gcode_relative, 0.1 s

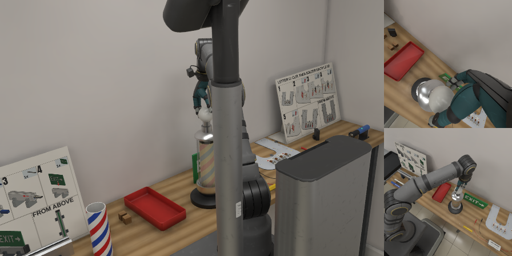R 460 -200 336, -48 6 -87, 87 -11 -48, 66, tips 13 0 104, 18 78 105, 3 79 105. Base. Camera -574 607 831, 75 -54 -39, -60 -80 -6

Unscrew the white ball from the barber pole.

G91 G1 X-0.2 Y-1.0 Z-0.2 A-0.1 B0.0 C-12.5 S66.2
